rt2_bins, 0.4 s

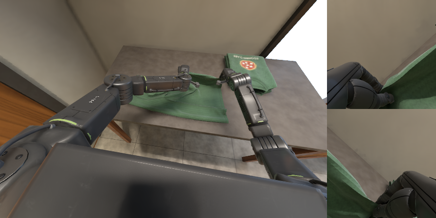R 685 -266 86, 37 1 -93, 93 0 37, 0, tips 11 35 105, 15 45 106, 3 42 107, -11 38 102, -24 40 92. L 681 -38 92, 52 0 -86, -86 0 -52, 0, tips 20 -37 105, 16 -47 107, 4 -38 104, -10 -38 102, -23 -40 92. Base. Camera 121 9 586, 50 8 -86, 16 -99 0

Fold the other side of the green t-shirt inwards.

0 151 123 127 129 109 128 255 128 128 128 128 128 128 128 128 128 128 128 128 128 128 128 145 130 120 128 133 128 255 128 128 128 128 128 128 128 128 128 128 128 128 128 128 128 128 128 128
